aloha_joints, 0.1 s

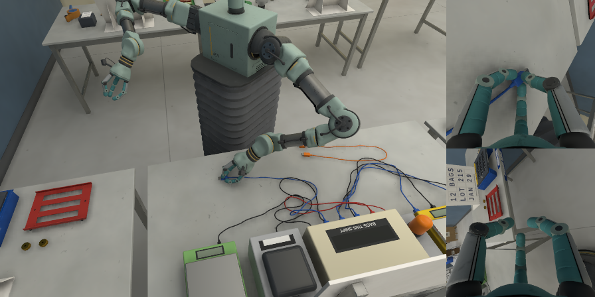R joints -64 111 45 135 47 -66 -73, 502 -334 224, 74 0 -67, -67 0 -74, 27, tips 0 -21 146, 19 11 147, -18 11 147. L joints 21 73 -71 127 14 -34 -117, 374 257 17, 58 -41 -70, 58 -41 71, 13, tips 0 10 147, 15 -6 146, -15 -7 146. Torso joints 436. Base. Camera 829 725 934, -46 -48 -75, -69 72 -4
[0.366, 1.271, -1.231, 2.213, 0.236, -0.587, -2.046, 0.09, 0.000, 0.010, 0.147, 0.015, -0.006, 0.146, -0.015, -0.007, 0.146, -1.116, 1.930, 0.778, 2.353, 0.822, -1.161, -1.273, 0.19, 0.000, -0.021, 0.146, 0.019, 0.011, 0.147, -0.018, 0.011, 0.147, 0.436, 0.000, 0.000, 0.000]

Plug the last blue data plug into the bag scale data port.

[0.382, 1.288, -1.235, 2.242, 0.264, -0.606, -2.046, 0.00, 0.000, -0.004, 0.138, -0.005, 0.003, 0.135, 0.005, 0.002, 0.135, -1.115, 1.930, 0.778, 2.354, 0.822, -1.161, -1.273, 0.19, 0.000, -0.021, 0.146, 0.019, 0.011, 0.147, -0.018, 0.011, 0.147, 0.436, 0.000, 0.000, 0.000]
